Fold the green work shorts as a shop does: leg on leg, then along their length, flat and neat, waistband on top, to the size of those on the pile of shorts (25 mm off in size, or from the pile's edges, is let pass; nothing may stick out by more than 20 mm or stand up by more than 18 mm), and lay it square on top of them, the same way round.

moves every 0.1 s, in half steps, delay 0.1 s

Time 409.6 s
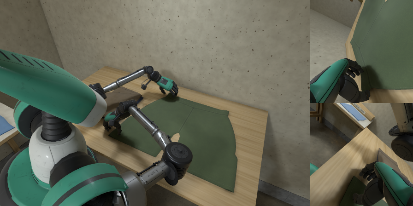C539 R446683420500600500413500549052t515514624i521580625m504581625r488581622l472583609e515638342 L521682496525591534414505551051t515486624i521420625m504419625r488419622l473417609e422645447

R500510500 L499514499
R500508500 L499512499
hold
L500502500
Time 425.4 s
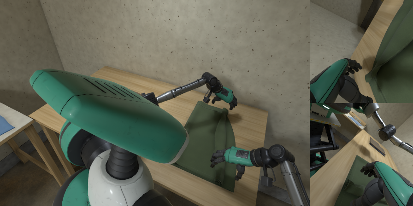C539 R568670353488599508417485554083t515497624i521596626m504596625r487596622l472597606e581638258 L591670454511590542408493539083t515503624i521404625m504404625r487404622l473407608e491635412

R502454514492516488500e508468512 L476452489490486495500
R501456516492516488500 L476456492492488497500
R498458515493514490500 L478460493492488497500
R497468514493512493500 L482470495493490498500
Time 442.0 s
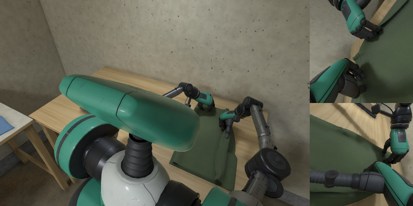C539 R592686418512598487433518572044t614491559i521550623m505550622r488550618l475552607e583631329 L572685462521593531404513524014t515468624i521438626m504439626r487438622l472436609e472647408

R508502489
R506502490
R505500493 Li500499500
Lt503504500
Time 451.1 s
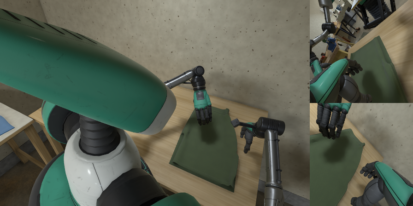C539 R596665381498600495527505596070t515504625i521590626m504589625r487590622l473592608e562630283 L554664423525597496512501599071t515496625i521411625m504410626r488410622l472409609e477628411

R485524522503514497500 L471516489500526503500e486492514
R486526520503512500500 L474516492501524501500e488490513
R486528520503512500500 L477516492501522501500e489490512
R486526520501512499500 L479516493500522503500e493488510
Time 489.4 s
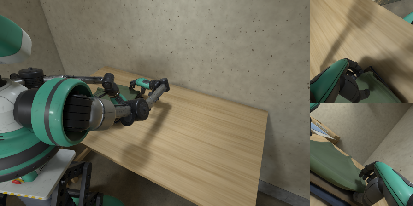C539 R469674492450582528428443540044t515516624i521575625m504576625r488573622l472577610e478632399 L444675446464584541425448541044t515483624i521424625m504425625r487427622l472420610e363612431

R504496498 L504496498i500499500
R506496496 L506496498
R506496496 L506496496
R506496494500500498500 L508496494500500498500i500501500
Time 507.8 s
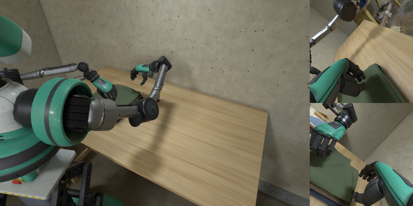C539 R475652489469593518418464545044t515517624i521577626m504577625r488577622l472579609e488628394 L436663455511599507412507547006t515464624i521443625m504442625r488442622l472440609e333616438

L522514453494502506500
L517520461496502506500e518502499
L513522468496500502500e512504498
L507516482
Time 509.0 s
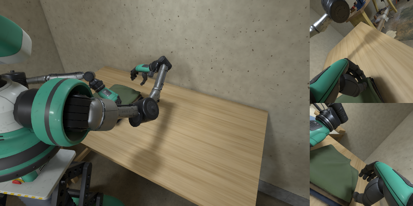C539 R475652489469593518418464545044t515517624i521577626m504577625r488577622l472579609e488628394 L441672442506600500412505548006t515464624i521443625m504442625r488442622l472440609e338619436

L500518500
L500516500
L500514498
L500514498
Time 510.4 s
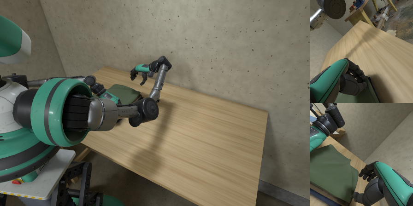C539 R475652489469593518418464545044t515517624i521577626m504577625r488577622l472579609e488628394 L441677442507600501412505548006t514464625i521443625m504443625r488442622l472440609e339622435

Li500499500
Lt502500499
hold
hold
Li500501500
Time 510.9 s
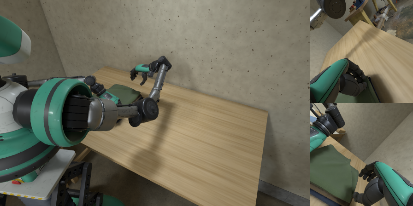C539 R475652489469593518418464545044t515517624i521577626m504577625r488577622l472579609e488628394 L441677442507600501412505548006t515464624i521442625m504443625r488442622l472440609e339622435

L498512500m500499500
hold
hold
Lt502499500
Lm499499501
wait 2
L498508500t502499501
L498504500m500498501
L500498502
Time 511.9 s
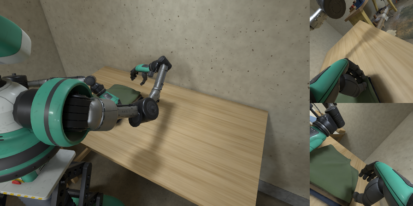C539 R475652489469593518418464545044t515517624i521577626m504577625r488577622l472579609e488628394 L441677442506600501413505548006t515464624i521442625m503443625r488442622l472440609e339622435

L500494500t502499500m501498501
L500488500500500500500
L498482500
L498476500m500500501
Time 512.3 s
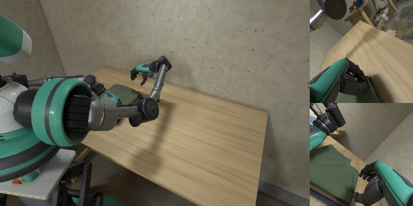C539 R475652489469593518418464545044t515517624i521577626m504577625r488577622l472579609e488628394 L441676442506600500413505548006t516463625i521443625m504442626r488442622l472440609e339621435

L496472502t499501500m500501500
L490466508
L484462511m500501499
L475462517e478478509
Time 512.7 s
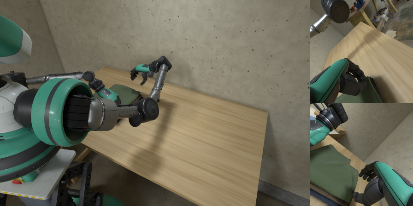C539 R475652489469593518418464545044t515517624i521577626m504577625r488577622l472579609e488628394 L440670442506600501413505548006t516464625i521443625m504442626r488442622l472440609e337619436

L469464523
L465468527
L463474527
L465480527
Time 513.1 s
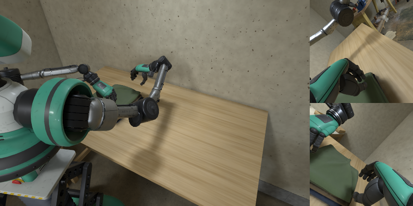C539 R475652489469593518418464545044t515517624i521577626m504577625r488577622l472579609e488628394 L435663446506600501413505548006t515464625i521443625m504442625r488442622l472440609e332615438

L469486521
L482492513
hold
hold
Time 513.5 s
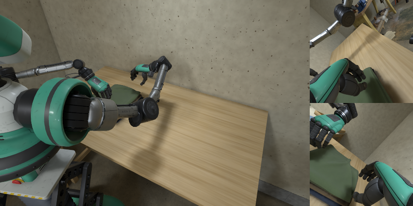C539 R475652489469593518418464545044t515517624i521577626m504577625r488577622l472579609e488628394 L428659451507600501413505548006t515464625i521443625m504442625r488442622l472440609e327614438

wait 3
L498500500
hold
hold
L500500498
hold
R500498498t500497500i500503500m500503500r500503500l500503500 L498498500t500502500i500497500m500498500r500498500l501497500
R502488486t500492500i500508500m500508500r500508500l500508500 L490486502500496500500t500508500i500492500m500492500r500492500l500492500
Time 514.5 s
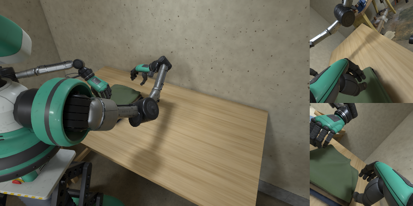C539 R475652489469593518418464545044t515517624i521577626m504577625r488577622l472579609e488628394 L428659451506600501413505548006t515464625i521443625m504442625r488442622l472440609e327614438

R507478472t500486500i500513500m500513500r500513500l500512499 L482472503502494500500t500513500i500487500m500488500r500488500l500489500
R511470462t500483500i500516500m500516500r500516500l500514497 L474462503502492500500t500517500i500484500m500488500r500485500l500488501
R511468456t501485501i500517500m500517500r500514499l500513495 L468460503502490500500t500518500i500483500m500486500r500484500l500486500
R512466450t500484499i500515499m500517500r500516500l500512494 L464458503502490500500t500518499i500482500m500485500r500487501l500481499e458474501
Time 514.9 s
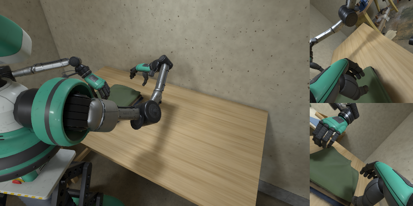C539 R476648484469593518418464545071t515504624i521590626m504590625r488590622l472592608e491629390 L424654452506600502411505545030t515476625i521430625m504431625r488430622l472429609e323612438

R510468446l500507496 L460458503502488500500t500518499i500482500m500483500r500482500l501483498
R510470440i500504499r500507500l499506497 L456460501504486500500t500518500i500483500m500481500r500483500l501485497
R512472436 L452462498504484500500t500517500i500486500m500479500r500481499l500488495
R510474432 L450464496504480502500t500513499i500491500m500483500r500485499l499489495
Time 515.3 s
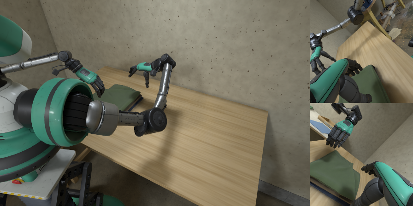C539 R478641473469593519418464545096t515489623i521604625m504606625r487606622l473601604e496631380 L416646453506600505407504537076t515499624i521407626m504410626r487408622l473407608e313607438

R508478430l500502499 L448466496504478502500i500494499l499492496
R508480430 L446470494504478502500i500496499l500496498
R508482430 L444472492502478500500r500499500
R506484430 L444476490502478500500
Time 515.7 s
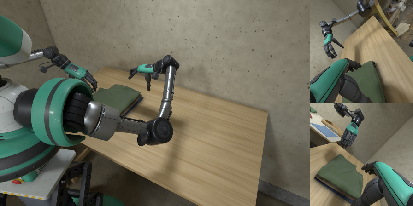C539 R481636458469593519418464545096t515488623i521606624m504607625r487607622l472604602e500631367 L405639452504599509403502522096t515512623i521396625m504394626r487393621l472396602e301603434

R504486432 L446480490504480502500
R504490438 L450484490504482502500
R504494442 L454486490502482502500e455480470
R504498448 L458490491502484502500
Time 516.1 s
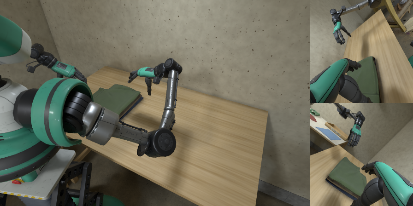C539 R481633446469593519418464545096t515488623i521606624m504607625r487607622l472605602e502632354 L394635450502599512400501509096t515512623i521396625m504393626r487393621l472396602e289601428

R503498456 L464492491502488502500
R501500474 L478496493
R500500492 L492498498500498500500
hold
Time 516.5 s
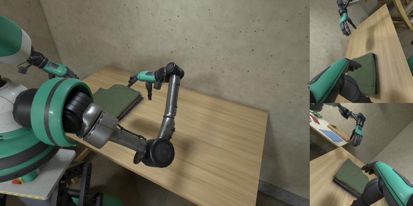C539 R482633435469593519418464545096t515488623i521606624m504607625r487607622l472605602e500634347 L386633448500599514400500498096t515512623i521396625m504393626r487393621l472396602e282598422

hold
hold
L500500500
hold
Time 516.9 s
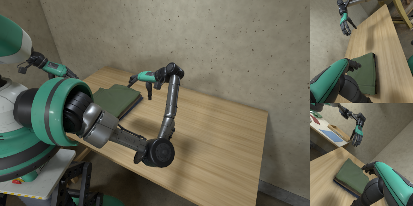C539 R482633435469593518418464545096t515488623i521606624m504607625r487607622l472605602e500634347 L386633448500599514400500498096t515512623i521396625m504393626r487393621l472396602e282598422

R498500500
hold
hold
hold
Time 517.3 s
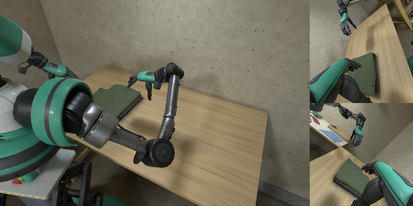C539 R482633435469593518418464545096t515488623i521606624m504607625r487607622l472605602e500634347 L386633448500599514400500498096t515512623i521396625m504393626r487393621l472396602e282598422

hold
hold
hold
hold
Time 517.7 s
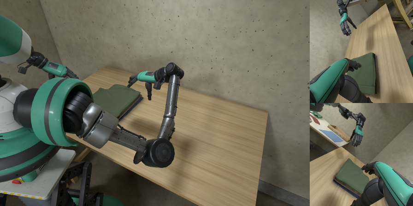C539 R482633435469593518418464545096t515488623i521606624m504607625r487607622l472605602e500634347 L386633448500599514400500498096t515512623i521396625m504393626r487393621l472396602e282598422

hold
hold
hold
hold
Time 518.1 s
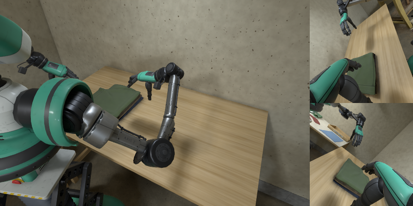C539 R482633435469593518418464545096t515488623i521606624m504607625r487607622l472605602e500634347 L386633448500599514400500498096t515512623i521396625m504393626r487393621l472396602e282598422

done
